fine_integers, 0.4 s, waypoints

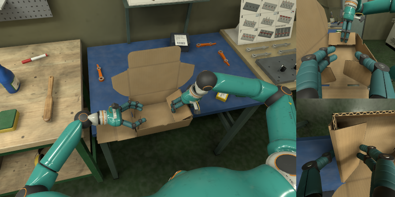R 480 -109 908, 22 14 -96, -3 99 14, 55, tips 0 -33 146, 12 42 146, -12 36 147. L 467 90 939, 2 -99 -17, -100 -1 -6, 46, tips 0 32 145, 12 -33 146, -12 -29 146. Base. Camera 24 181 1608, 60 -17 -78, -23 -97 3
47974,-10912,90800,-199,29083,2074,5528,0,-3342,14573,1151,4193,14645,-1152,3599,14673,46687,8950,93934,13163,-13757,11811,4576,0,3198,14498,1151,-3267,14640,-1151,-2909,14601,0,0,0

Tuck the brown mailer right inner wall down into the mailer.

48288,-11468,89999,-174,29065,1409,4719,0,-2460,14577,1151,4166,14659,-1151,3538,14676,46813,9066,93384,13180,-13666,11732,4884,0,3361,14512,1151,-3225,14646,-1151,-3184,14653,18,-2,0
